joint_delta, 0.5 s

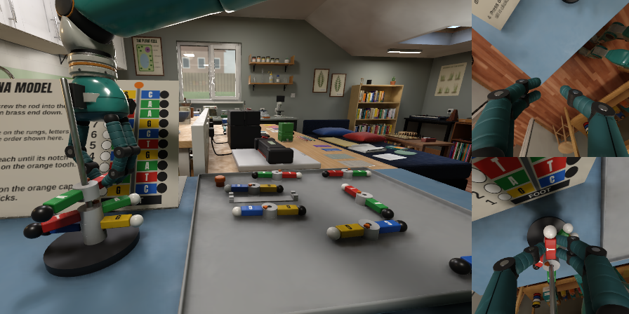R joints 112 21 -89 50 -68 86 -9, 558 28 102, -14 4 -99, -51 -86 4, 11, tips 0 -14 145, 12 14 146, -12 14 146. L joints 109 85 -66 97 -72 106 -115, 464 333 291, 0 0 -100, -91 -42 0, 30, tips 0 24 145, 12 -23 147, -12 -23 147. Torso joints 447. Base. Head -24 15. Camera 191 -38 216, 88 -39 -26, -40 -91 0

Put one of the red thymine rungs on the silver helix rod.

R489489494489494493496489t500523488i500481491m500482493 L500500500500500500500501t500500500i500499500m500500500 B500500500
